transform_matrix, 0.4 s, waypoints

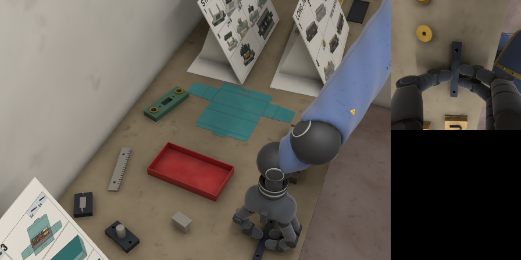R 425 93 12, 0 0 -100, -94 -33 0, 10, tips 0 -18 160, 15 14 161, -15 15 161. Base. Camera 86 670 987, 50 -52 -69, -73 -69 -1
matrix: 0.334 -0.943 -0.003 0.425 -0.943 -0.334 0.000 0.093 -0.001 0.002 -1.000 0.012; gripper: 0.010; thumb: 0.000 -0.018 0.160; index: 0.015 0.014 0.161; middle: -0.015 0.015 0.161
base: 0.000 0.000 0.000

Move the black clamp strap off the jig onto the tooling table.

matrix: 0.342 -0.940 -0.002 0.424 -0.940 -0.342 0.007 0.093 -0.008 -0.001 -1.000 0.006; gripper: 0.000; thumb: 0.000 -0.009 0.154; index: 0.015 0.008 0.158; middle: -0.015 0.008 0.157
base: 0.000 0.000 -0.001
